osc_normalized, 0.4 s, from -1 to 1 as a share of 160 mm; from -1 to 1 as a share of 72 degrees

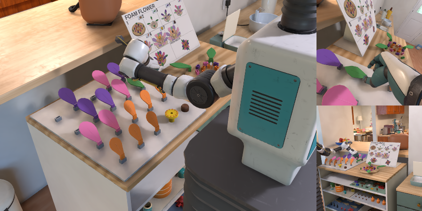R 638 -275 84, 34 0 -94, 0 -100 0, 16, tips 15 26 124, 15 69 126, 7 43 74, -10 40 66, -21 39 59. Base. Camera -157 564 774, 52 -61 -59, -77 -64 -2

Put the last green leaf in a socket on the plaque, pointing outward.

[-0.006, -0.003, -0.070, 0.000, 0.000, 0.000, 0.68, 0.000, 0.000, 0.000, 0.000, 0.000, 0.000, 0.000, 0.000, 0.000, 0.000, 0.000, 0.000, 0.000, 0.000, 0.000, 0.000, 0.000, 0.000]
